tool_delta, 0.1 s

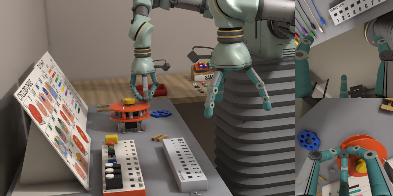R -30 392 1638, 0 100 0, -82 0 -57, 18, tips 0 -17 146, 15 7 146, -14 10 145. L 184 286 1078, 0 100 0, -21 0 98, 142, tips 0 82 147, 71 -41 147, -71 -41 147. Base. Camera 494, -1 23 97, 100 6 0

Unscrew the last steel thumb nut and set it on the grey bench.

R500500500500500470485t500514493i481490489m515490491 L500500500500500500500 B500500500
